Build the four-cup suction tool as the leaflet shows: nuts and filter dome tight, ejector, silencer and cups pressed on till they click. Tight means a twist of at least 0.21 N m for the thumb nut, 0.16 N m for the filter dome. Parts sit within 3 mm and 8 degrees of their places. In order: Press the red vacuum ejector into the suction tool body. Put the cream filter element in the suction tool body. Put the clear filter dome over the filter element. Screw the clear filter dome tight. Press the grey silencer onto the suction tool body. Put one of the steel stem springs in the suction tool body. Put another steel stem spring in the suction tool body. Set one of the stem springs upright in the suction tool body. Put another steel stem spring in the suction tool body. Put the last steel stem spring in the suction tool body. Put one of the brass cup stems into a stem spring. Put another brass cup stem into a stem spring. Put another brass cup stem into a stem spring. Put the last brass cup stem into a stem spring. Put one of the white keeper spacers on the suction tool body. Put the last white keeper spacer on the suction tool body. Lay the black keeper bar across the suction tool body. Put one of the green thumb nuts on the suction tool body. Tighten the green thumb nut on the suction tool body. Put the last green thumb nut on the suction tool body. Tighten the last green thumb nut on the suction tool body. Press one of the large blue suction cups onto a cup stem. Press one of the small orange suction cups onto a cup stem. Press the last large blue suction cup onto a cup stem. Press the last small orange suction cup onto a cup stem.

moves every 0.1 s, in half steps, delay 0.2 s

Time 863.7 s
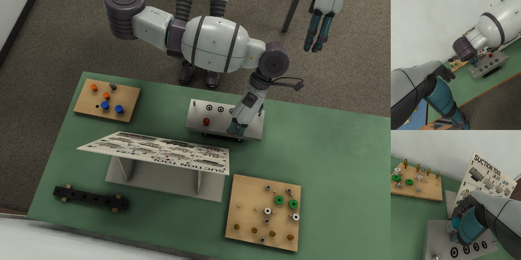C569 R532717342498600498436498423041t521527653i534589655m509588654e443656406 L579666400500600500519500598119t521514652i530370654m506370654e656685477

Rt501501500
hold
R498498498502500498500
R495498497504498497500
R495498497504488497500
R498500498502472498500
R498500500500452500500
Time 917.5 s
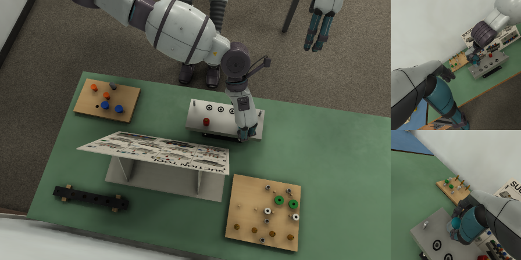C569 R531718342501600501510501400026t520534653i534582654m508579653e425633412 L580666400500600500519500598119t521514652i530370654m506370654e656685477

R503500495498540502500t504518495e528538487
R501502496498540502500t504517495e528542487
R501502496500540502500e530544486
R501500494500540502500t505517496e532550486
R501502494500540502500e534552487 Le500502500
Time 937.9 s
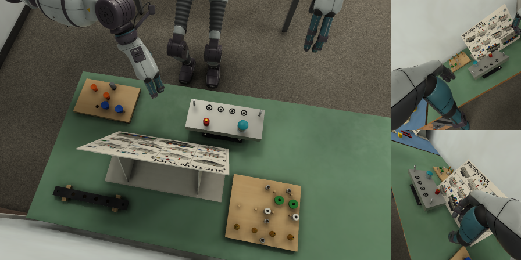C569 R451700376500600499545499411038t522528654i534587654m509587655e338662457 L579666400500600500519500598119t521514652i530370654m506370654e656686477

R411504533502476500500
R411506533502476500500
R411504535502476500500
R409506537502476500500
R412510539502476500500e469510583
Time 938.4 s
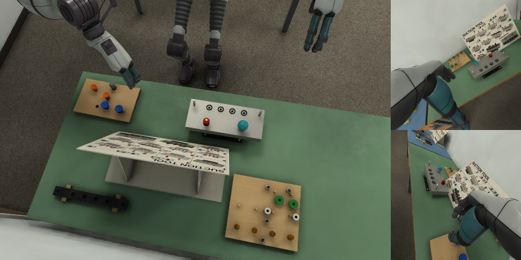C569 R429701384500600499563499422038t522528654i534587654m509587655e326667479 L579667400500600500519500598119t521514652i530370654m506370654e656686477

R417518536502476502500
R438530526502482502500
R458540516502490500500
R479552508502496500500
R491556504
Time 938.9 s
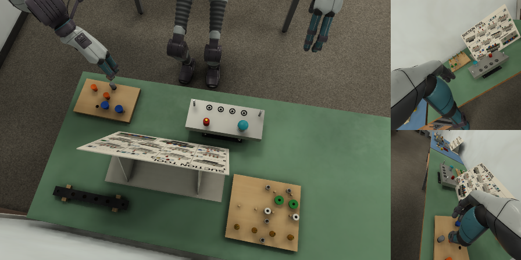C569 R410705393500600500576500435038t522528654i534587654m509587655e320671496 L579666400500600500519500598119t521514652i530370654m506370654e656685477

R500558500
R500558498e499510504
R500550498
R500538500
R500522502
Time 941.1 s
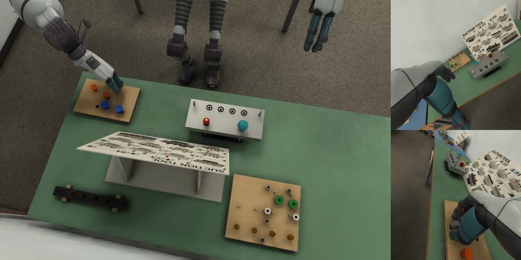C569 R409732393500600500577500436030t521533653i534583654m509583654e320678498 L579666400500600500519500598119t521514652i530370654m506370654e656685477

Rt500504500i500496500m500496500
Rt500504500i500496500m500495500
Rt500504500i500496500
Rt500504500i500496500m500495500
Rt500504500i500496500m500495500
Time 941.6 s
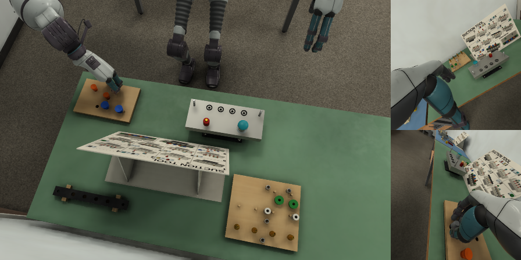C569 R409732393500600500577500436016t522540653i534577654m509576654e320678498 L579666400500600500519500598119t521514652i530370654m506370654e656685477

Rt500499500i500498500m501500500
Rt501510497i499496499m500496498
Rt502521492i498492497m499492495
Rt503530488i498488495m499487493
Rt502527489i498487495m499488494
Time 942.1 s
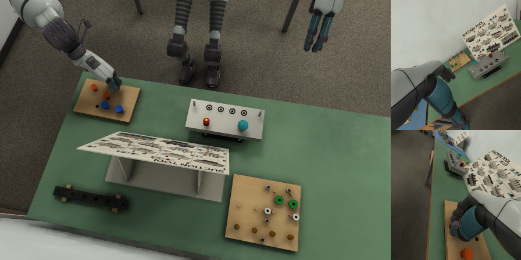C569 R409732393500600500577500436011t522542653i534575655m509573654e320678498 L580666400500600500519500598119t521514652i530370654m506370654e656685477

Rt502526490i498486495m499488495
hold
hold
R500490502
R500478502
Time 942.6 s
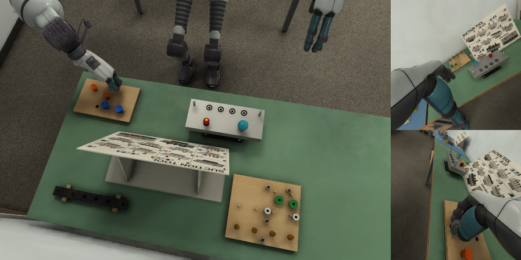C569 R409732393500600500577500436008t522545652i534575654m508572654e320678498 L579666400500600500519500598119t521514652i530370654m506370654e656685477

R500464500
R500456500e500482498
R500440500e501476496
R500424500
R504408499
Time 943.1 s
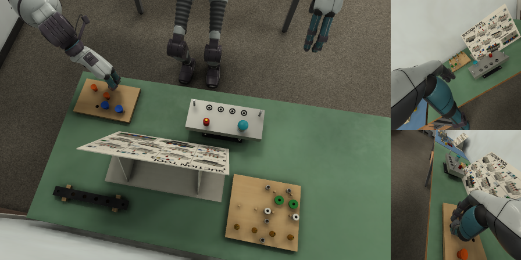C569 R409725393500600500577500436007t522545652i534575654m508571653e320675498 L579666400500600500519500598119t521514652i530370654m506370654e656685477

R511406496
R530414484500504500500
R550432472500506500500e518470442
R570458462502510502500
R582478458500512502500
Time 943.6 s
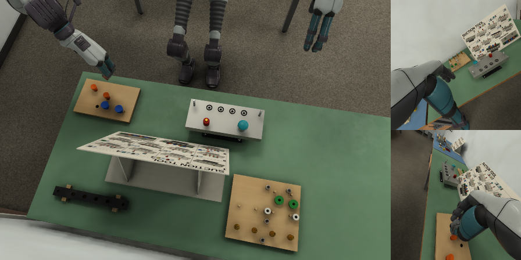C569 R413703391500600500576499435007t522545652i534575654m508571653e322669490 L579666400500600500519500598119t521514652i530370654m506370654e656685477

R590496459500512500500t501524490
R592498458498512498500e537486418
R590500459498512500500e541484417
R590498459498512500500e546482418
R590502457500512500500e550488417
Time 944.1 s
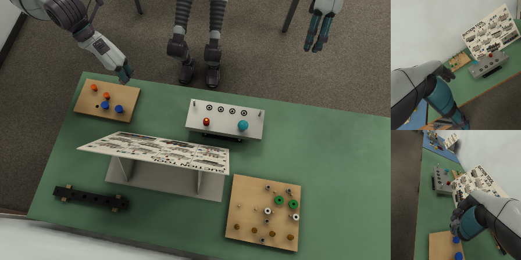C569 R433699381500600501569500427007t522546652i534575654m508571653e331665469 L579666400500600500519500598119t521514652i530370654m506370654e656685477

R589500453498512498500e556486418
R587504453498512498500e557490422
R587500455498512500500t500524491i497485494e561486423
R586500459498512500500e564488427
R586498457498512500500e566486431
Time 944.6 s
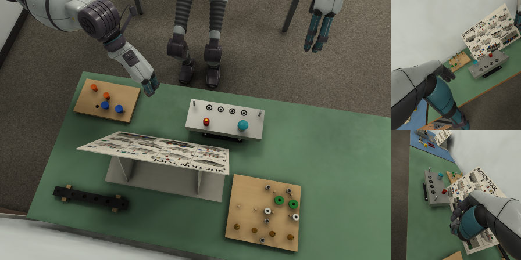C569 R455699370500600501561501421007t522546652i534575654m508571653e345661448 L579667400500600500519500598119t521514652i530370654m506370654e656685477

R586498457498512498500e569486434
R586498457498512498500e573486435
R588500457498512500500e574488439
R590500457498512500500e580488440
R590500459498512500500e583488444
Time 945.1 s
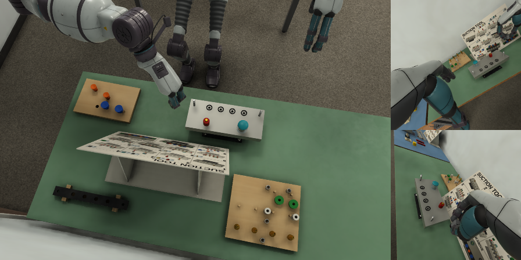C569 R477699359500600501552501415007t521545652i534574654m508571654e363658431 L579667400500600500519500598119t521514652i530370654m506370654e656685477

R586506461498512500500e584492448
R575512466498510500500e571496458
R556522475498508498500e553504470
R530534484
R511542494
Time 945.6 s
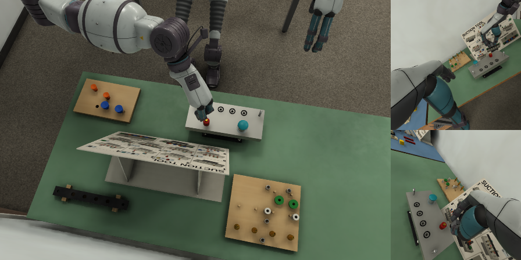C569 R498700349499600501544501410007t521545652i534574654m508571654e382656419 L580667400500600500519500598119t521514652i530370654m506370654e656685477

R502544498
R500536500500500500500
R500522500
hold
hold
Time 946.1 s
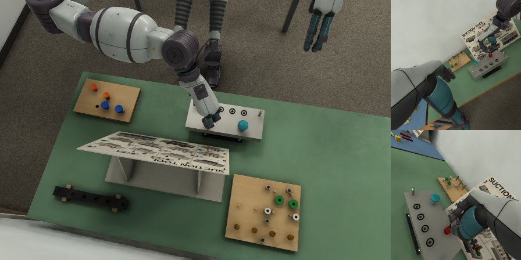C569 R501709348500600500543500409007t521545652i534574654m508571654e383661418 L579666400500600500519500598119t521514652i530370654m506370654e656685477

hold
R498502500498500498500
R498504502
R496504503498500498500
R496502503497500496500
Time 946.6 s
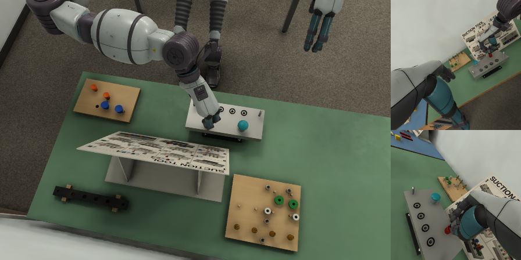C569 R501710348501600499542499409007t521545652i534574654m508571654e382662418 L580667400500600500519500598119t521514652i530370654m506370654e656685477

R496504503497500496500
R496504503497500496500
R498504502498500498500
R500504502498500498500
R500502502498500498500
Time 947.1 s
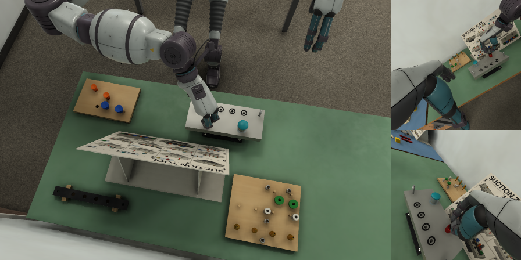C569 R500711349503600497542496410007t521545652i534574654m508571654e380664419 L579666400500600500519500598119t521514652i530370654m506370654e656685477

hold
hold
hold
R500504500t502527489i497483494m500488495
R500506500t502529488i497482493m500487494e502494500
R500508500
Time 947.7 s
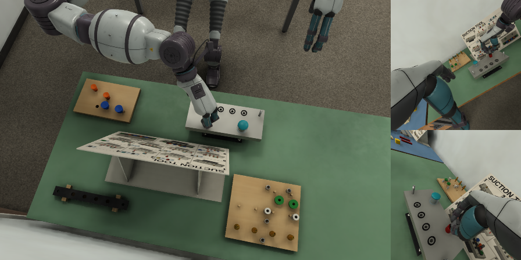C569 R500711349504600496542495410007t521545652i534574654m508571654e379664419 L579666400500600500519500598119t521514652i530370654m506370654e656685477

R502506500
R500508502
R500508502
R502508502
R502508500
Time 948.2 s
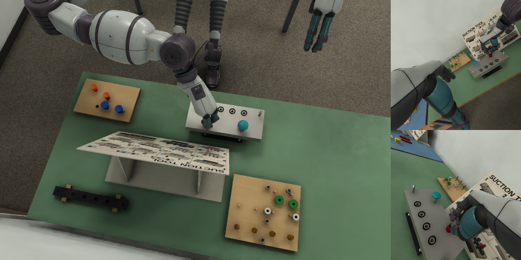C569 R500713349504600496542495410007t521545652i534574654m508571654e379664420 L579666400500600500519500598119t521514652i530370654m506370654e656685476

R502510500
R500512500
R500516502
R500518502
hold
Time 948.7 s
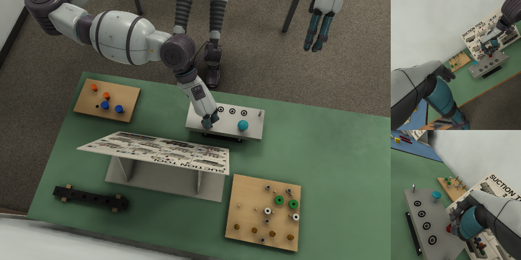C569 R500713349504600495542494410007t521545652i535574654m508571654e379665420 L579666400500600500519500598119t521514652i530370654m506370654e656685477

hold
R502512500
R502506500
R502502500
R500496502
hold
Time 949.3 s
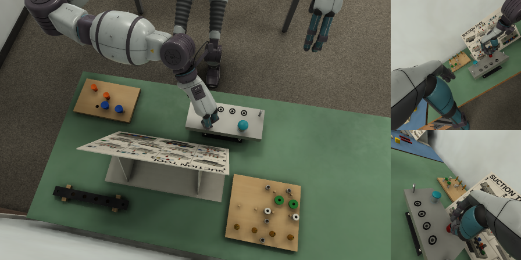C569 R500713349504600496542495410007t521545652i535574654m508571654e379665419 L579666400500600500519500598119t521514652i530370654m506370654e656685477

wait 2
R502498500t502522492i497486495m500490496
R502500500t500508498i499495499m500496499
Rt500499500i500501500m500501500
hold
Ri500501500m500501500
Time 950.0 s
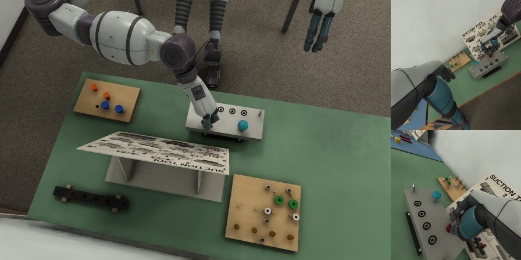C569 R500713349504600496542495410010t521544653i535575654m508572654e380665419 L579666400500600500519500598119t521514652i530370654m506370654e656685477

Rt500500499i500501500m500501500
Rt500498500i500503500m500503500
Rt500492500i499507500m500509500
Rt500488500i500512499m501514500
Rt500491500i499508500m501512500
Ri499503500m501504500
R500488500t500499501i499498501
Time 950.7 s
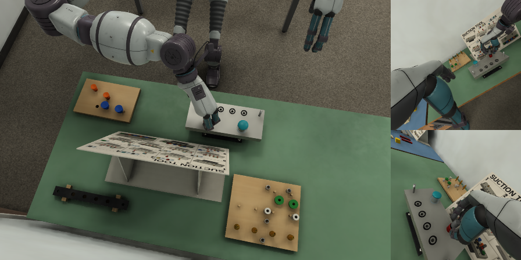C569 R500713349504600496542495410032t521533652i535586654m509585654e380665419 L580666400500600500519500598119t521514652i530370654m506370654e656685477

R500472498
R498454500e502470502
R496446503e501464504
R488444510500498500500
R477448521500494500500
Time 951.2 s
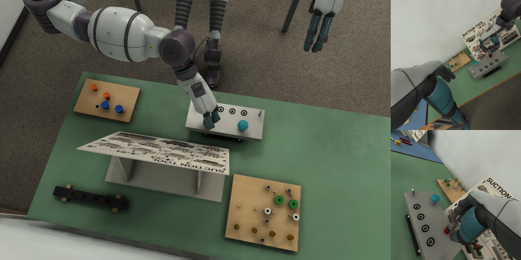C569 R500706349504600496542495410032t521532653i534584655m509585654e380660420 L580667400500600500519500598119t521514652i530370654m506370654e656685476

R460468536500488502500
R444484547502482502500
R433498557503478504500e426504549
R430500560502478502500e426504552
R430502562503478504500e425506557
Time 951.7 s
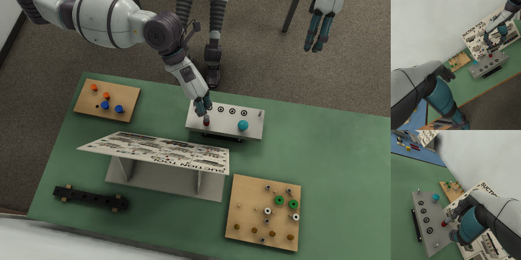C569 R489698358503600497552496415032t521532653i534584655m509585654e368658427 L580667400500600500519500598119t521514652i530370654m506370654e656686477

R432504562505476503500e428514558
R430502562505476503500e430512562
R427506565504478501500e431516566
R425510565504478501500e435518567
R426512563505476503500e438520569
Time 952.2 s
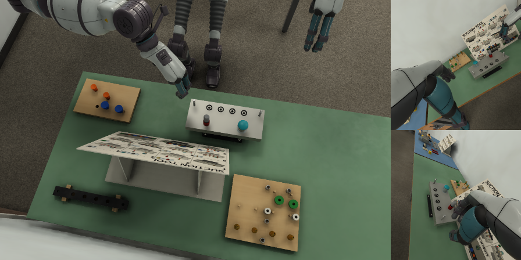C569 R472699374501600498568498427032t521532653i534584655m509585654e350661443 L580667400500600500519500598119t521514652i530370654m506370654e656686477

R428514558505476503500e442520570
R428522558504476501500e445524573
R430530560502476500500e447528577
R430532558502476500500
R430538558502476500500
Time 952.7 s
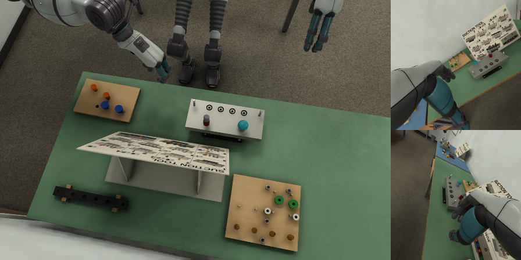C569 R454703389500600499582499442032t521532653i534584655m509585654e335666461 L580667400500600500519500598119t521514652i530370654m506370654e656686477

R429542554502476500500
R431544554502476502500
R433542553502476502500e468518577
R437540553502476502500e471512575
R440536548502478500500
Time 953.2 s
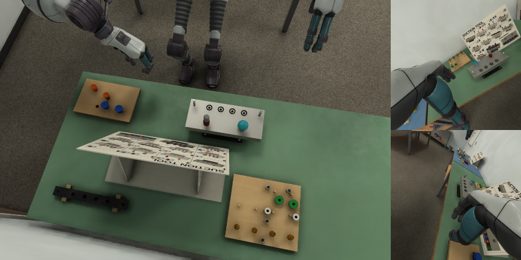C569 R437713403500600499592500460032t521532653i534584655m509585654e325674482 L579666400500600500519500598119t521514652i530370654m506370654e656686477

R452528537502482500500
R464520527502488500500
R482510514502494502500
R493504505
hold
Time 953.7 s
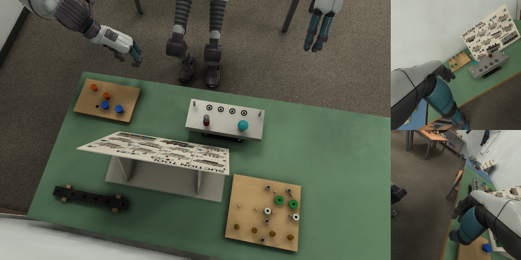C569 R426719412500600499596499473032t521532653i534584655m509585654e320676495 L579666400500600500519500598119t521514652i530370654m506370654e656685477

hold
hold
B501501500
B502505500
B506512500
B509520500
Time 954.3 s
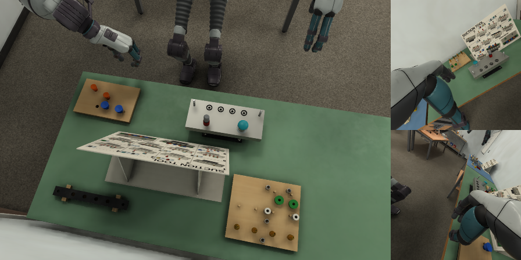C569 R426719412500600500596500473032t521532653i534584655m509585654e321676494 L580666400500600500519500598119t521514652i530370654m506370654e657685476

B512527500
B514532500
B516535500
B517536500
B517535500
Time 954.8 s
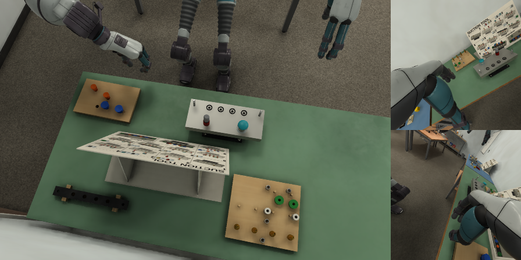C569 R438719403500600500596500473032t521532653i534584655m509585654e333676486 L592666392500600500519500598119t521514652i530370654m506370654e669685468

B516533500
B514530500
B511524500
B508518500
B504510500
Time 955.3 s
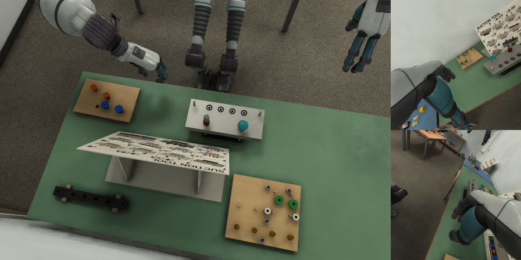C569 R453719393500600500596500473032t521532653i534584655m509585654e347676475 L607667381500600500519500598119t521514652i530370654m506370654e683685457

hold
hold
hold
hold
hold
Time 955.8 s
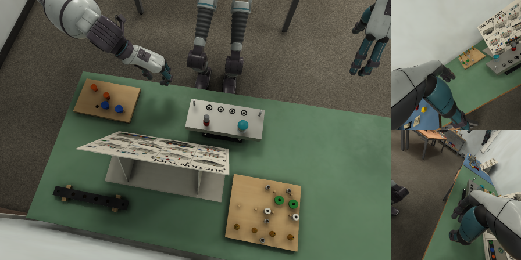C569 R454719392500600500596500473032t521532653i534584655m509585654e349676474 L608666380500600500519500598119t521514652i530370654m506370654e685685456

hold
Li499500500m500506500
Li496500500m500535495
Li494500499m501565470
Li493500499m502564449
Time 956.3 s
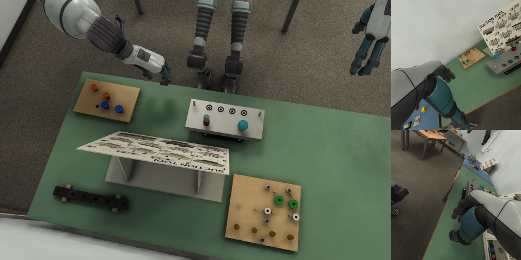C569 R455719392500600500596500473032t521532653i534584655m509585654e349676474 L608666380500600500519500598118t521514652i529371654m506380654e685685456

Lm503539446
Lm502513466
hold
Lm500501496
hold
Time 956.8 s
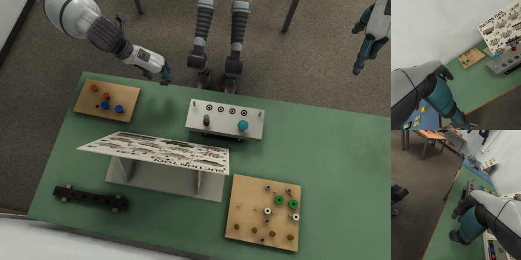C569 R455719392500600500596500473032t521532653i534584655m509585654e349676474 L608666380500600500519500598086t521514652i522370653m508445594e685685456

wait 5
R501500496500506500500 L492506487500502500500t500497501i500510502
R505500493500514500500 L483514473500504500500t500494501i500514502
R506500489500518500500 L471524453500508500500t500491501i500515501
R506500489500520500500 L462530440500510500500t500489500i500512500
R506500489500520500500 L456536431500512500500t500489500i500511500
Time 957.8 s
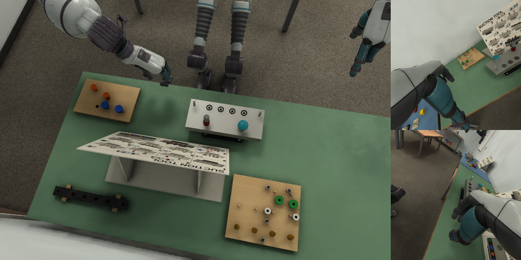C569 R455719390500600500594500466032t521532653i534584655m509585654e349676474 L605669375500600500521500598073t522508653i522384655m508445593e686681456

R506500489498520500500 L452540428498512500500t500489500i500511500
R506500489498520500500 L451540426498512502500t500489500i500511500
R506500489500520500500 L453540423496512503500t500489500i500511500
R506500491500520498500 L455540421496512503500t500489500i500511500
R506500489500520498500 L454542419496512503500t500489500i501511500
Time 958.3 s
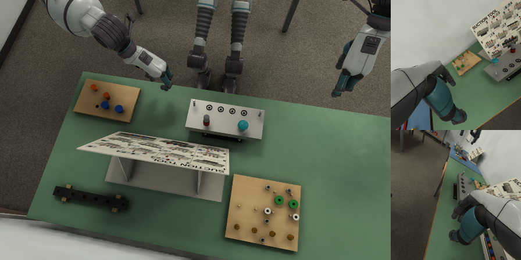C569 R457719387499600500586501450032t521532653i534584655m509585654e350675473 L594678357501600501531499595047t522491653i522401654m508445593e684659453

R506500489498520500500 L452540419498512502500t500489500i501511500e467412455
R506500489498520500500 L453538421498512502500t500490500i500506500
R506500491498518500500e501492496 L451538422496512503500t500490500i500504500
R506498491500516500500 L451538424496512503500t500490500i500503500
R503498495500510500500 L449540424496512503500t500499500
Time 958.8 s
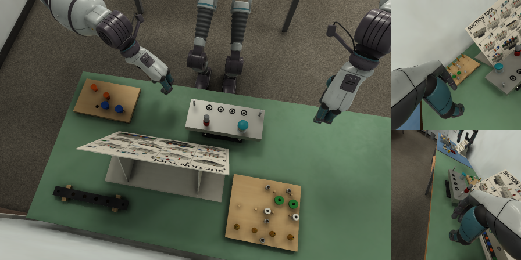C569 R459719385500600500576500435032t521532653i534584655m509585654e350675472 L582688337501600501541498591025t521475653i523414654m508446593e675636441

R502500498 L449540424498512500500t501490498i502514497m500500497
L447538424498512500500t500499500i500501500m501500500
L448536426498512502500t500497501m500500501
L451538424496514503500t500494499i500504499m500501500
L455540423496512503500t499501500i499498501m500500501
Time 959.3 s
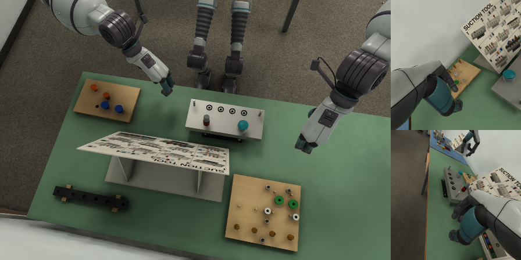C569 R459719384500600500573500432032t521532653i534584655m509585654e350674471 L569698319501600501550498586016t522468653i523419654m509446592e660624422

R500500500 L458542430496512503500t499500500
L462546440498510500500
L469546453498506500500i500498500
L473546462
L476548468
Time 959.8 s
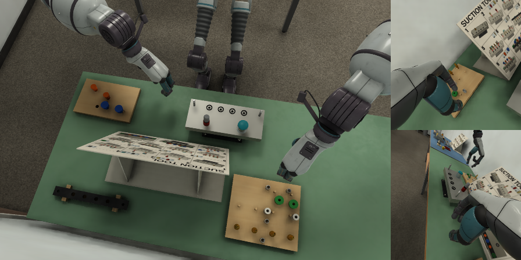C569 R459719384500600500574500432032t521532653i534584655m509585654e350674471 L559709302501600501558499581015t521467653i523417655m509446593e647626406

L480552469
L480554469
L484552470
L485544476
L491534483
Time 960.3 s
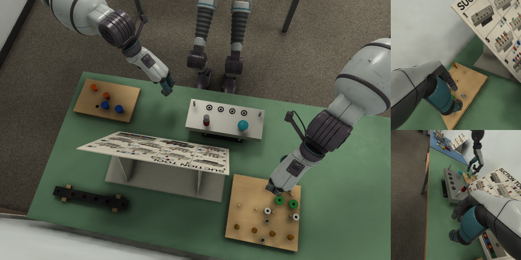C569 R459719384500600500574500432032t521532653i534584655m509585654e350674471 L554721295500600501558499581016t521467653i523417655m509446593e640630397

L494518491
hold
hold
L500500502
hold
